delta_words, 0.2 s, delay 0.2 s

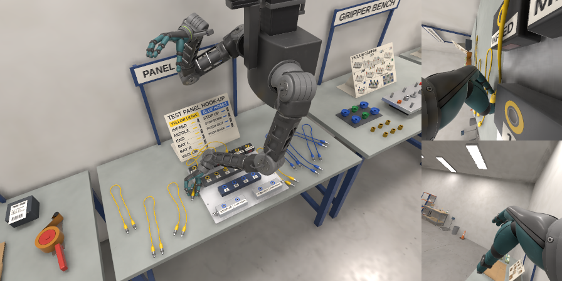R -184 373 818, -30 65 -70, -53 -72 -44, 96, tips 15 -12 123, 21 106 124, 4 106 125, -13 107 122. L -193 1096 779, -6 74 -67, 100 0 -9, 14, tips 15 -26 124, 15 -68 125, 6 -43 74, -10 -40 66. Base. Camera 1109, -6 68 73, 100 9 0

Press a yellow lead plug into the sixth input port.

R right 0 L right 0 tipaway 0 close 8t500494500i500506500m500500500r500500500 B500500500
